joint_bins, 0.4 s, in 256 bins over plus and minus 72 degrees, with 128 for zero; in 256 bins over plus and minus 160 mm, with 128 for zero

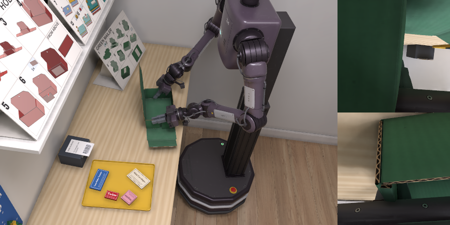R joints -2 31 -50 99 14 -56 45, 416 -120 22, 51 0 -86, 1 100 0, 10. L joints -11 22 -54 89 50 -7 23, 435 109 67, 94 -2 -33, 2 100 0, 10. Torso joints 875. Base. Camera 511 1244 1349, -9 -68 -73, -100 8 5

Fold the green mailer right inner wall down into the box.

127 130 129 133 126 127 126 18 125 132 128 137 128 124 125 51 128 128 128 128
